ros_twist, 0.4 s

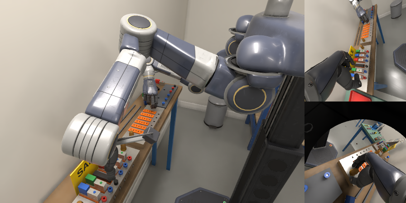R 452 -137 41, -1 1 -100, -50 86 1, 31, tips 15 24 124, 24 69 125, 6 70 125, -10 40 66, -22 39 59. L 368 397 177, 0 0 -100, -58 82 0, 18, tips 17 -23 106, 17 -70 107, 6 -44 74, -10 -40 66, -21 -39 60. Base. Camera 156 661 581, 30 -80 -52, -93 -36 2

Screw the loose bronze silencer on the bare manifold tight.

right_twist: {linear: {x: 0.000, y: 0.001, z: -0.001}, angular: {x: 0.00, y: 0.00, z: 0.00}}
right_gripper: {position: 0.022}
right_thumb: {thumb_x: 0.000, thumb_y: 0.011, thumb_z: -0.001}
right_index: {index_x: 0.000, index_y: -0.014, index_z: 0.000}
right_middle: {middle_x: 0.000, middle_y: -0.013, middle_z: 0.000}
right_ring: {ring_x: 0.000, ring_y: 0.000, ring_z: 0.000}
right_little: {little_x: 0.000, little_y: 0.000, little_z: 0.000}
left_twist: {linear: {x: 0.000, y: 0.000, z: 0.000}, angular: {x: 0.00, y: 0.00, z: 0.00}}
left_gripper: {position: 0.019}
left_thumb: {thumb_x: 0.000, thumb_y: 0.000, thumb_z: 0.000}
left_index: {index_x: 0.000, index_y: 0.000, index_z: 0.000}
left_middle: {middle_x: 0.000, middle_y: 0.000, middle_z: 0.000}
left_ring: {ring_x: 0.000, ring_y: 0.000, ring_z: 0.000}
left_little: {little_x: 0.000, little_y: 0.000, little_z: 0.000}
cmd_vel: {linear: {x: 0.000, y: 0.000}, angular: {z: 0.000}}
